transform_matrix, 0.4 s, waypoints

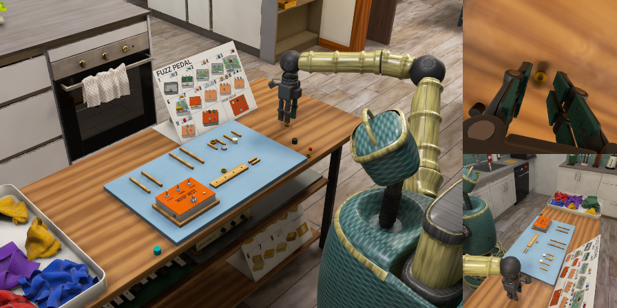R 734 -377 49, 0 0 -100, 17 -99 0, 33. Base. Camera -418 999 1080, 60 -56 -57, -68 -73 0
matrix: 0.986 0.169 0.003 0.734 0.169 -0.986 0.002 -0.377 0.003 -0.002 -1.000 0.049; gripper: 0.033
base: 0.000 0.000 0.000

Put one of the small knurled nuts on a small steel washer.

matrix: 0.986 0.170 0.001 0.735 0.170 -0.986 0.002 -0.378 0.002 -0.002 -1.000 0.019; gripper: 0.026
